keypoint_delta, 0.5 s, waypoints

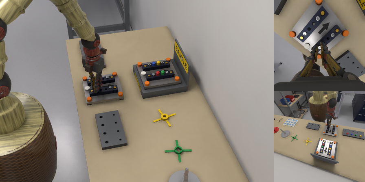R -196 1234 1308, 1 100 0, 87 -1 -49, 9. Base. Camera 1298, 0 69 72, 100 0 0

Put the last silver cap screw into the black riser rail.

R500501501487500505515500493 B500500500
